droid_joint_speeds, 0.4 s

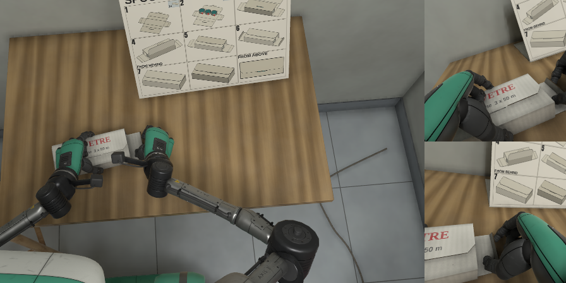R joints 44 46 -71 108 5 -53 107, 518 -91 17, 23 42 -88, 94 -34 8, 17, tips 17 25 124, 15 71 125, 6 44 68, -10 41 60, -21 40 54. L joints 28 32 -57 110 -12 -59 87, 499 28 30, 30 -32 -90, -95 -19 -25, 56, tips 15 1 125, 15 -93 126, 6 -45 63, -10 -43 56, -22 -42 51. Torso joints 240. Base. Camera 63 -249 1241, 35 -2 -94, -7 -100 0

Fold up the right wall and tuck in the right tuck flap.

[0.08, 0.07, -0.06, -0.03, 0.16, 0.28, -0.23, 0.78, -0.002, -0.009, 0.002, -0.002, 0.006, 0.000, 0.000, 0.001, 0.014, 0.000, -0.003, 0.010, -0.001, -0.003, 0.012, 0.00, 0.00, 0.00, 0.00, 0.00, 0.00, 0.00, 0.58, 0.000, 0.000, 0.000, 0.000, 0.000, 0.000, 0.000, 0.000, 0.000, 0.000, 0.000, 0.000, 0.000, 0.000, 0.000, 0.000, 0.000, 0.000, 0.000]
